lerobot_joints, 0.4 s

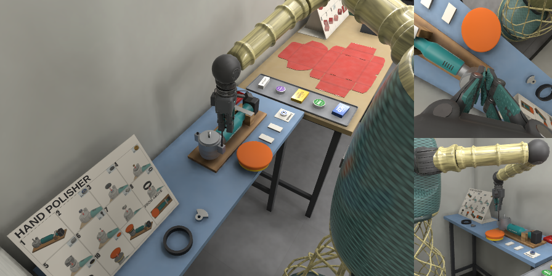R joints 98 45 67 122 86 72 -123, 601 -130 196, 0 0 -100, -34 94 0, 4. Torso joints 806. Base. Camera 162 527 929, 44 -55 -71, -80 -59 -4
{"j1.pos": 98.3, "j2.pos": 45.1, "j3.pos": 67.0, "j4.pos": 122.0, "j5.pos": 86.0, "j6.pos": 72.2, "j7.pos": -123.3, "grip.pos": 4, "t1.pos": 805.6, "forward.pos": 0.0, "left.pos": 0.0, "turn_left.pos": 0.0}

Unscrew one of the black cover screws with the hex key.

{"j1.pos": 98.1, "j2.pos": 45.5, "j3.pos": 67.0, "j4.pos": 121.8, "j5.pos": 85.8, "j6.pos": 72.3, "j7.pos": -141.1, "grip.pos": 0, "t1.pos": 806.2, "forward.pos": 0.0, "left.pos": 0.0, "turn_left.pos": 0.0}
